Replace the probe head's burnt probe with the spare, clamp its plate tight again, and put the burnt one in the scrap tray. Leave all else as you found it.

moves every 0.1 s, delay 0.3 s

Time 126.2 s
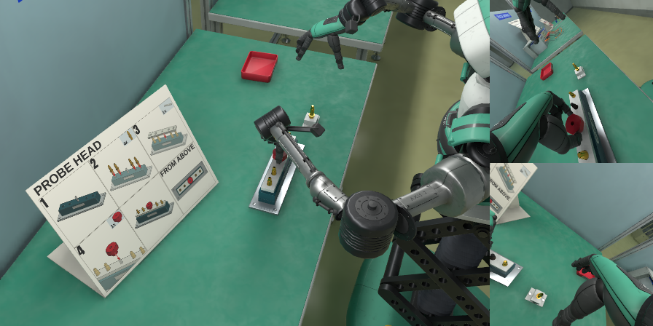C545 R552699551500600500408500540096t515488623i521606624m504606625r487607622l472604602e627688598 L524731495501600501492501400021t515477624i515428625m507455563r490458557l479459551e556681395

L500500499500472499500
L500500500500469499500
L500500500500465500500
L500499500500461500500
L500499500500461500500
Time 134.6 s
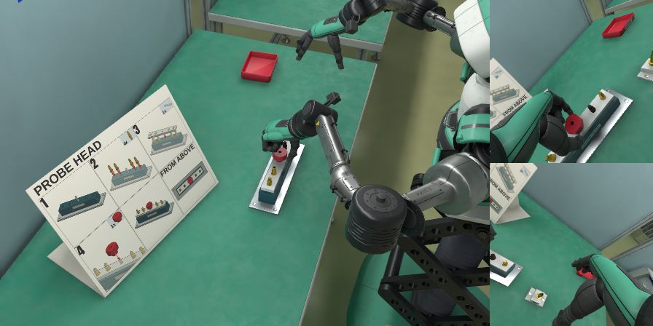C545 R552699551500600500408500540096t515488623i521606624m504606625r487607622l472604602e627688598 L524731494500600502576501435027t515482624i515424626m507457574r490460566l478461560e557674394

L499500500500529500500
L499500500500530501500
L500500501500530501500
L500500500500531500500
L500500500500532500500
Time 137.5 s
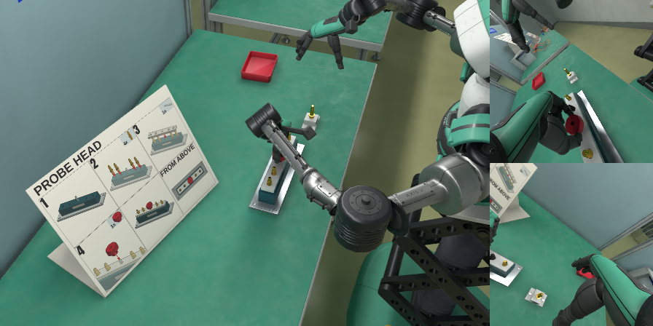C545 R552699551500600500408500540096t515488623i521606624m504606625r487607622l472604602e627688598 L524731495501600501467502406020t515478624i515429625m507457569r490460561l479460555e553681400

hold
Lm500500497r500499498l500499498
hold
hold
L500499499500492500500m500499499r500499499l500499499
L500499499500477500500
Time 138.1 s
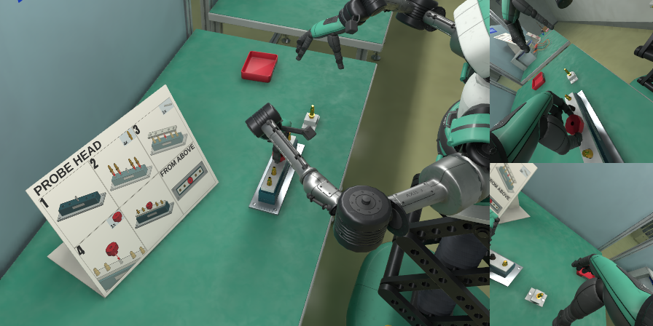C545 R552699551500600500408500540096t515488623i521606624m504606625r487607622l472604602e627688598 L524731495501600501467502406020t515478624i515429625m507456564r490459557l478459552e553681400

L500499500500465500500
L501499500501462500500
L500499500501465500500
L500499500501470500500
L500499500500472500500
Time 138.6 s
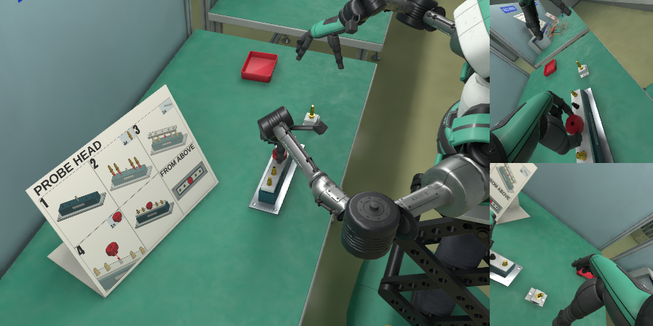C545 R552699551500600500408500540096t515488623i521606624m504606625r487607622l472604602e627688598 L524731495501600501500501400021t515478624i516429625m507455563r490458556l478458551e556680396

L500499500500472500500
L500500500500469500500
L501500500500465499500
L501499500500462499500
L500499500500461500500
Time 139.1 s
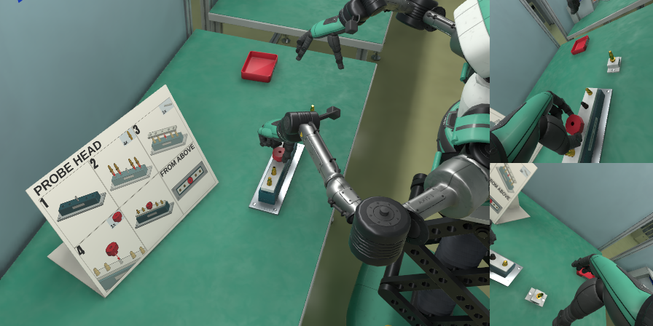C545 R552699551500600500408500540096t515488623i521606624m504606625r487607622l472604602e627688598 L523731495500600502549502413021t515478624i516429625m507455563r490458556l478458551e559678391

L500499500500462500500
L500499500500464500500
L500500500500464500500
L500499500500464500500
L500499500500463500500
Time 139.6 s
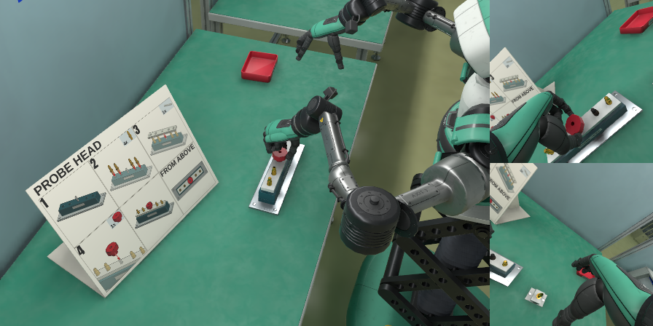C545 R552699551500600500408500540096t515488623i521606624m504606625r487607622l472604602e627688598 L524731495500600503591501460021t515478624i516429625m507455563r490458556l478458551e556678396

L500499500499463499500
L500500500499464499500
L500499500499468499500
L501499501500471500500t503488498i501511498r499499500
L501500501500473499500
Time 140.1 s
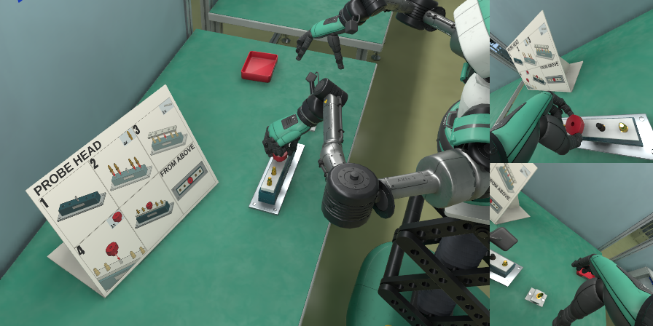C545 R552699551500600500408500540096t515488623i521606624m504606625r487607622l472604602e627688598 L523731495498600503598501521021t515479624i516430625m507455563r490458556l478458551e549678411

L501500500500474499500
L500500500500474499500
L500500500500472499500
L500500500500470499500
L500499500499469500500
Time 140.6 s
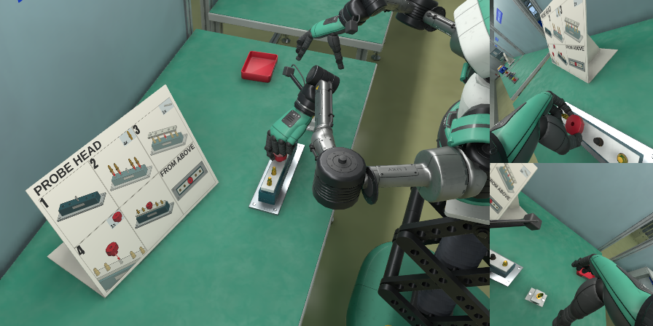C545 R552699551500600500408500540096t515488623i521606624m504606625r487607622l472604602e627688598 L524731494498600502576500564021t515478624i516430626m507455563r489457556l478458551e546680424

L500499500500470500500
L500499500500480499500
hold
hold
hold
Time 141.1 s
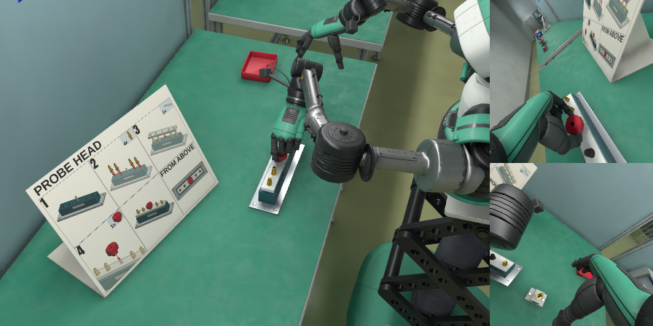C545 R552699551500600500408500540096t515488623i521606624m504606625r487607622l472604602e627688598 L524731495497600501536500593021t515478624i516429626m507455563r489457556l478458551e546673435

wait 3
L500498500e501494501
Le501493502
hold
L500499500
hold
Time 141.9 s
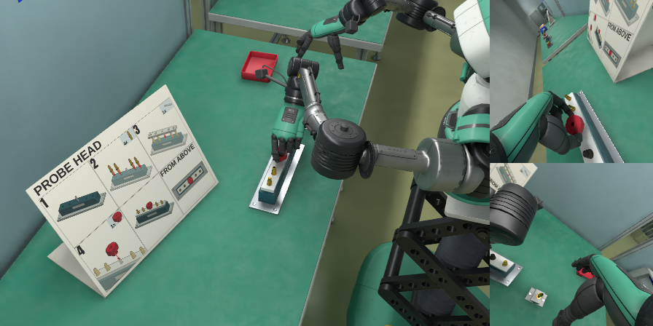C545 R552699551500600500408500540096t515488623i521606624m504606625r487607622l472604602e627688598 L524731495499600501533500594021t515478624i516429626m507455563r489457556l478458551e546672437

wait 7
Lt501488497i501512497
hold
L501500500
hold
hold
hold
hold
hold
Lt501492499i501508499
Lt500498500i500502500
Lt500501500i500499500
Lt500501500i500499500
Lt500502500i500499500
Lt500502500i500498500
Lt500502500i500498500
hold
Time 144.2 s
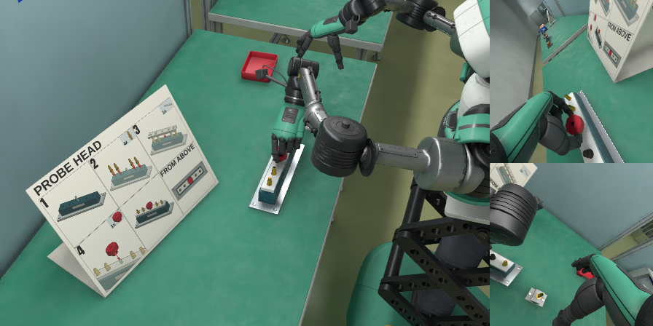C545 R552699551500600500408500540096t515488623i521606624m504606625r487607622l472604602e627688598 L524731495499600501533500594025t515481624i515427626m507455563r489457556l478458551e546671437

Li500498500m500501505r500502503l501502503
Lm500500506r501503504l501503504
Lm500500506r500502507l500501503
Lm499500506l500500502
Lm499501505r500500504l500500502
hold
Lr500500502l500500502
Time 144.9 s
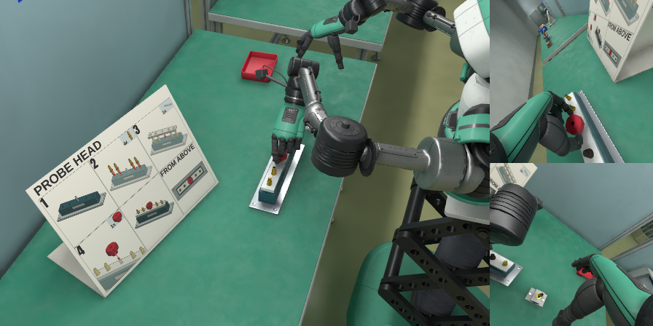C545 R552699551500600500408500540096t515488623i521606624m504606625r487607622l472604602e627688598 L524731495499600501533500594027t515482624i515424626m507456569r490460561l478460554e546671437

Li499501500l501501504
Lt500495500i499506500r500500501l501501503
Li500506500
Lt500495500i500507500
Lt501500500i500503499
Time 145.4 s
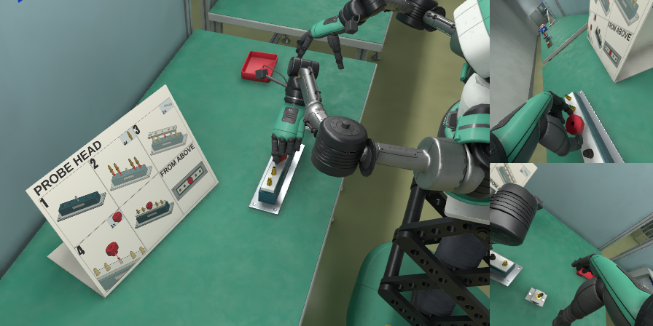C545 R552699551500600500408500540096t515488623i521606624m504606625r487607622l472604602e627688598 L524731495499600501533500594027t515482624i515424626m506457574r490460566l478461559e546671437

Lt501496499i501507498r500500499l500500499
Lt501491498i502511497m500500498r500500497l500500498
Lt501488498i502513497m501500497l501500497
L500499500m501500497r500500497l501499497
Lm500500497r500500497
Lm500500497r500500497l501499498
Lm500500497r500500497l500500498
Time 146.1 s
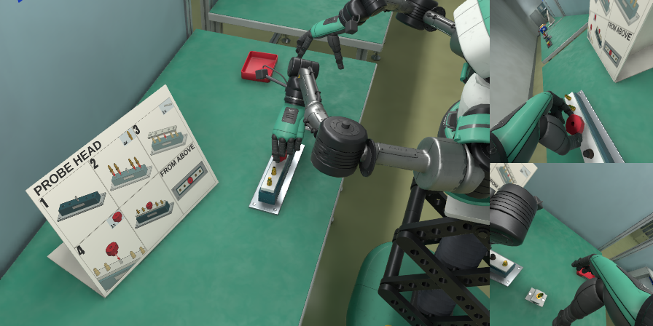C545 R552699551500600500408500540096t515488623i521606624m504606625r487607622l472604602e627688598 L524731494499600501533500594020t515478624i516429625m507457571r490460563l479461556e546671437

hold
Lm500500497r500499497l500500498
hold
hold
Lm500499498r500499499l500499499
hold
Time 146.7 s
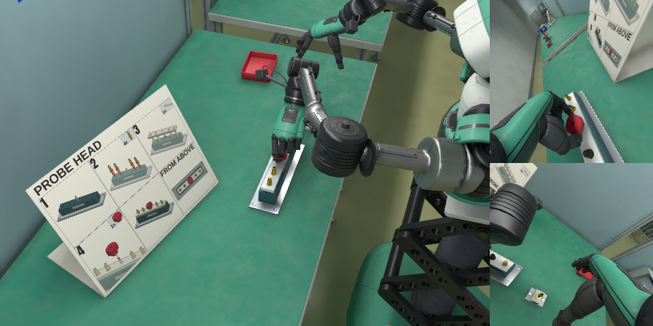C545 R552699551500600500408500540096t515488623i521606624m504606625r487607622l472604602e627688598 L524731494499600501533500594020t515478624i516429625m507457566r490460559l479460553e546671437

hold
Lt501492499i501508499
Lt500498500i500502500
Lt500501500i500499500m500500501
L500500500t500501500i500499500
Lt500502500i500498500
Lt500502500i500498500
Lt500504500i500496500
Lm500501503r500501502l500501502
Lm500500506r500501506l500502505
Li500499500m500500506
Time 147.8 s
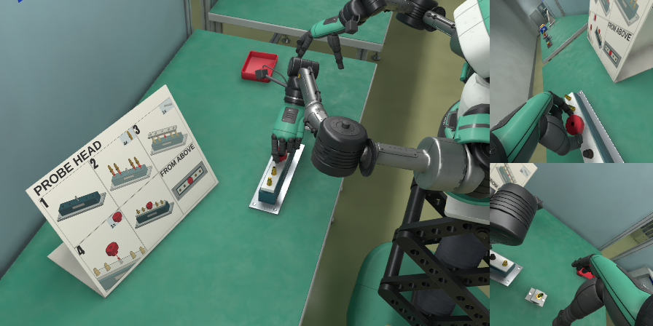C545 R552699551500600500408500540096t515488623i521606624m504606625r487607622l472604602e627688598 L524731495499600501533500594026t515481624i515426626m507456564r490458557l478459552e546671437

Lm500500506
Lr500500502l501500502
Lr500500502
Lm500500501r500500502l501500502
Lr500500502
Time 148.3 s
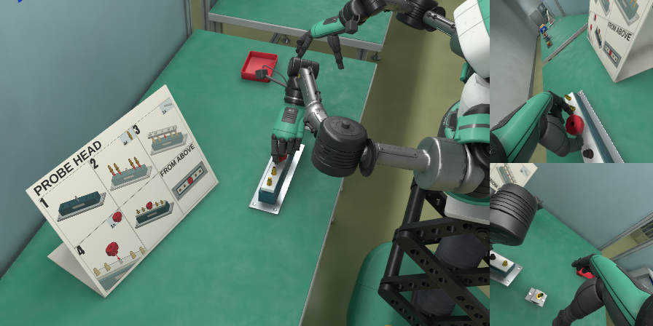C545 R552699551500600500408500540096t515488623i521606624m504606625r487607622l472604602e627688598 L524731495499600501533500594030t515484624i515423626m507457572r490460563l478461557e546671437

Ll500500501
Ll500500501
L500500500500508500500
L500500500500521500500
L501499499500530500500
L501499499500533500500
L501499499499533501500
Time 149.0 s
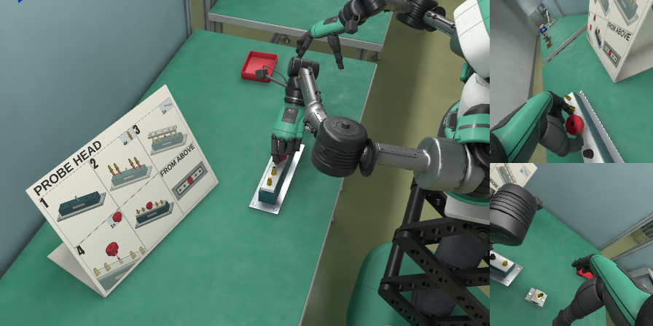C545 R552699551500600500408500540096t515488623i521606624m504606625r487607622l472604602e627688598 L524731495499600501540500592030t515484624i515423626m506457574r490460566l479461560e546670435

L500500500499534501500
L500500500500534500500
L500499500500533500500
L501499499500533500500
L501500500500533500500
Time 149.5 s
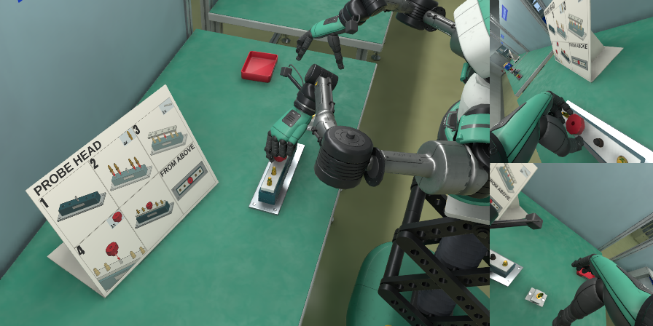C545 R552699551500600500408500540096t515488623i521606624m504606625r487607622l472604602e627688598 L524731494499600500580501560030t515484624i515423626m506457574r490460566l479461560e547669426

L500500500500533500500
L500500500500533500500
L500499499500534501500
L500499499500534501500
L500499499500533500500
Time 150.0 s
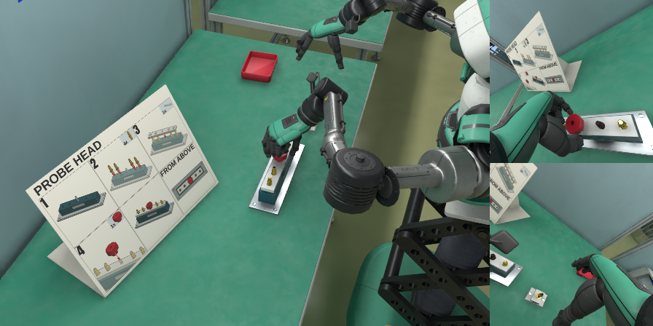C545 R552699551500600500408500540096t515488623i521606624m504606625r487607622l472604602e627688598 L524731495499600500600501501030t515484624i515423626m506457574r490460566l479461560e551670408

L500500500500533500500
L500500500500533500500
L500500500500533500500
L500500500500533500500
L500500500500532500500
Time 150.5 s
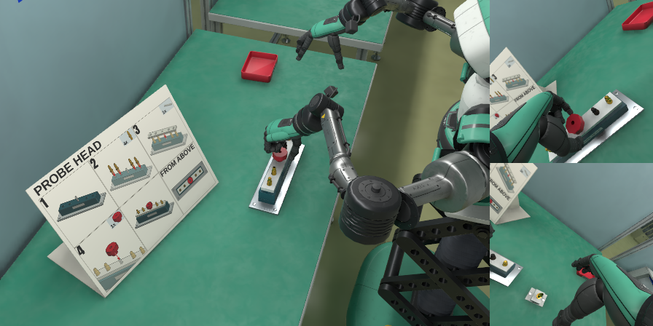C545 R552699551500600500408500540096t515488623i521606624m504606625r487607622l472604602e627688598 L524731494499600500587501451030t515484624i515423626m506457574r490460566l479461560e556673397

L500499499500531500500
L500499500500530500500
L500500500499530500500
L499500500499531500500
L500500500499531500500
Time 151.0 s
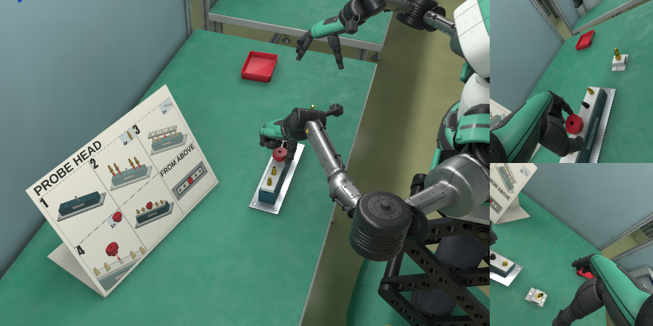C545 R552699551500600500408500540096t515488623i521606624m504606625r487607622l472604602e627688598 L524731494498600500548501412030t515484624i515423626m506457574r490460566l479461560e559676391

L500500501500532500500
L500500500500533500500
L500500500500532500500
L500499500500521500500
hold
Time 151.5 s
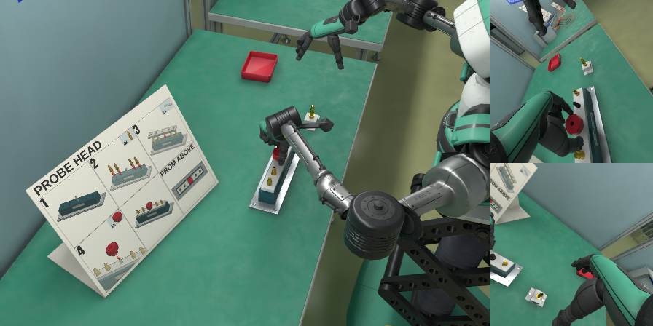C545 R552699551500600500408500540096t515488623i521606624m504606625r487607622l472604602e627688598 L524731494498600500497500400030t515484624i515423626m506457574r490460566l479461560e556678395

hold
L501500499
hold
hold
hold
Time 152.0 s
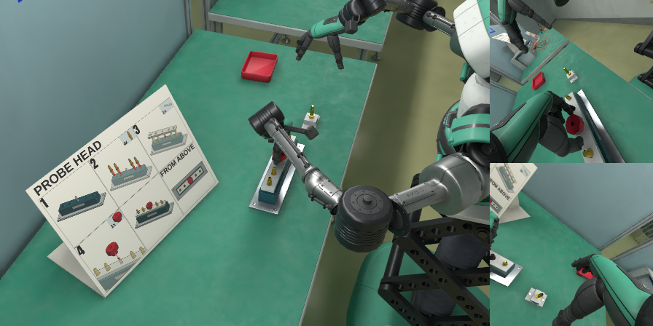C545 R552699551500600500408500540096t515488623i521606624m504606625r487607622l472604602e627688598 L524731495498600500467500406030t515484624i515423626m506457574r490460566l479461560e554680399

Lt501495500i500505500
L501499500500501500500
Lt500495500i500505500
L500500500500500500500t500495500i500506500
Li500501500
Lt500498499i500503499
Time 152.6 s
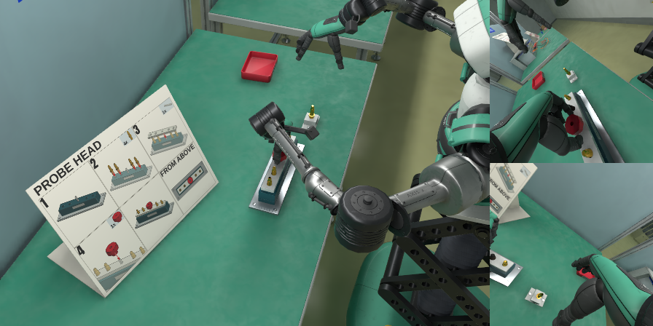C545 R552699551500600500408500540096t515488623i521606624m504606625r487607622l472604602e627688598 L524731494498600500467500406025t515481625i515426626m507457574r490460566l479461560e554680399

Lt500494498i500508498m500500499r500500499l500499499
Lt500490498i501512498m500500497r500500497l500500497
Lt501489498i502513497l501500497
Lm500500497r500500497l501500497
Lm500500497r500500497
Lm500500497l500500498
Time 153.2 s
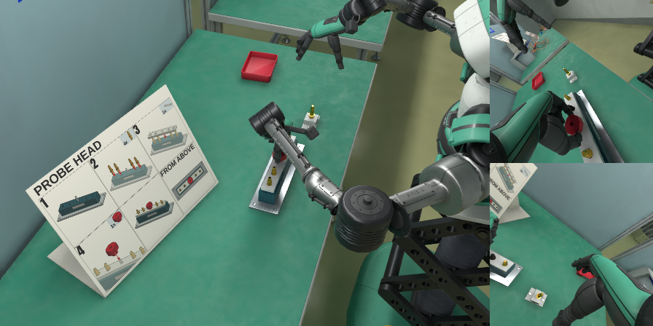C545 R552699551500600500408500540096t515488623i521606624m504606625r487607622l472604602e627688598 L524731495498600500467500406021t515478624i515429625m507457572r490460564l479461558e554681399

Li501512498m500500497r499500497l500500498
hold
Lm500500497r500499497l500499498
hold
hold
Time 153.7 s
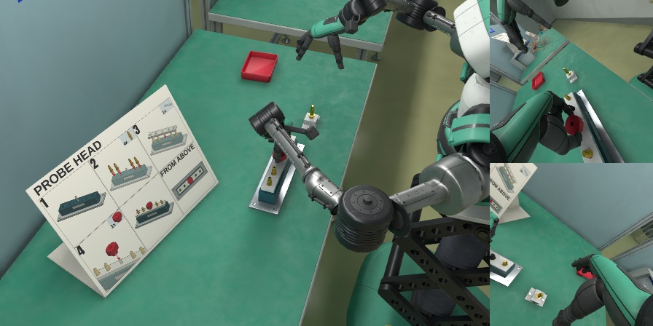C545 R552699551500600500408500540096t515488623i521606624m504606625r487607622l472604602e627688598 L524731495498600500467500406020t515478624i516429625m507457567r490460560l479461554e554681399

Lm500499498r500499499l500499499
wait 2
L500500500500496500500m500499499r499499499l500499499
L500500500500490500500
L500500500500485500500
L500499500500484500500
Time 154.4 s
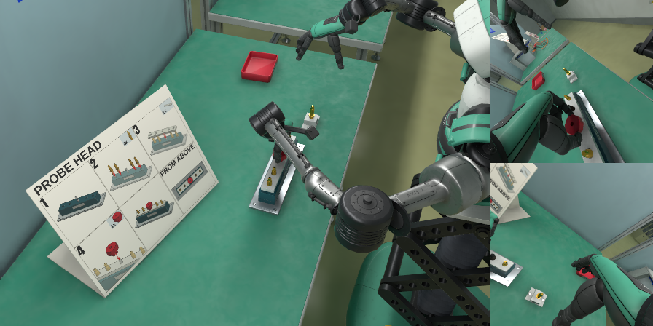C545 R552699551500600500408500540096t515488623i521606624m504606625r487607622l472604602e627688598 L524731495498600500468500405021t515478624i516429626m507455563r490458557l478459551e554681399

L500499500500484500500
L500500500500483500500
L500500499501483500500
L500499499501483500500
L500499500500483500500
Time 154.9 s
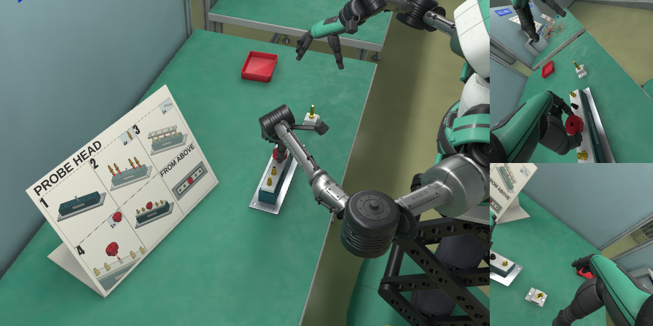C545 R552699551500600500408500540096t515488623i521606624m504606625r487607622l472604602e627688598 L524731495498600500492500400021t515478624i516429626m507455563r490458556l478458551e556680396

L500500500500483500500
L500500500500483500500
L500499500500484500500
L500500500500484500500
L500500499500483500500
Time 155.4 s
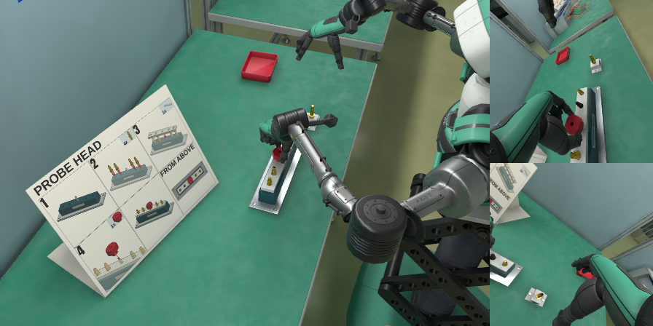C545 R552699551500600500408500540096t515488623i521606624m504606625r487607622l472604602e627688598 L524731495499600500521501402021t515478624i516429626m507455563r490458556l478458551e558679393

L500500499500483500500
L500500500500483500500
L500499500500483500500
L500499500500483500500
L500500500500487500500
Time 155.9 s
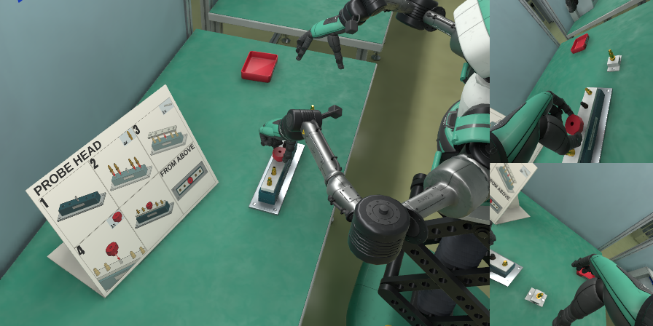C545 R552699551500600500408500540096t515488623i521606624m504606625r487607622l472604602e627688598 L524731495499600500550501414021t515478624i516429626m507455563r490458556l478458551e559678392

L500500500500493500500
hold
hold
L500500499500497500500
L500500499500485500500
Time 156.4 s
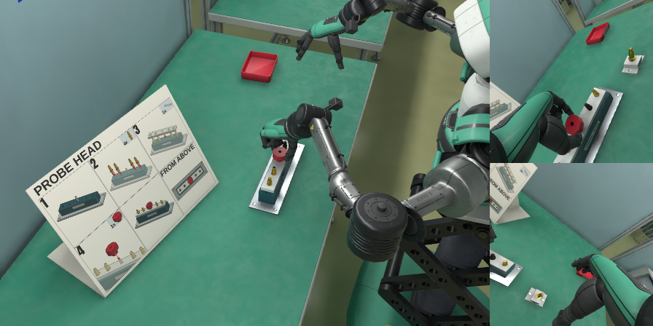C545 R552699551500600500408500540096t515488623i521606624m504606625r487607622l472604602e627688598 L524731495499600500565501424021t515478624i516429626m507455563r490458556l478458551e558678393

L500500500500470500500
L500499500501462500500
L500499500501461500500
L500500500500463500500
L500499500500464500500
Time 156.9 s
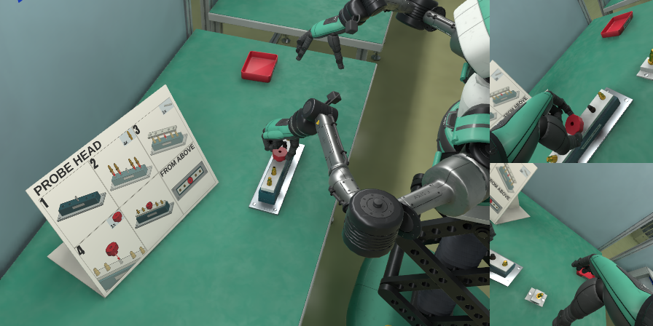C545 R552699551500600500408500540096t515488623i521606624m504606625r487607622l472604602e627688598 L524731495499600500583501444021t515478624i516429626m507455563r490458556l478458551e556678395

L500499500500463500500
L500499500500461500500
L500500500500460500500
L500500500500465500500
L500499500500473500500
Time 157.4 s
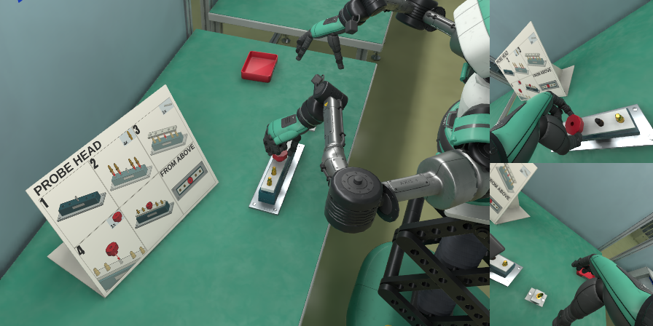C545 R552699551500600500408500540096t515488623i521606624m504606625r487607622l472604602e626688598 L524731495499600501600501505021t515478624i516429626m507455563r490458556l478458551e550678408

L500499500500479500500
L500500500500481500500
L500499500500481500500
L500499500500481500500
L500500500500479500500
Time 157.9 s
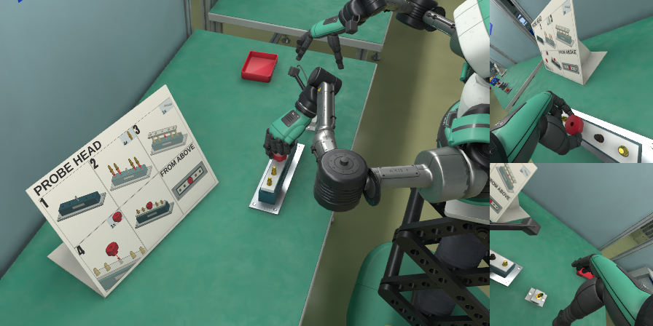C545 R552699551500600500408500540096t515488623i521606624m504606625r487607622l472604602e626688598 L523731495499600501585501553021t515478624i516429626m507455563r490458556l478458551e546680422

L501500499500474500500
L500499499500470500500t503489498
L500499500501468499500
L500499500501475499500
L500499500500487500500
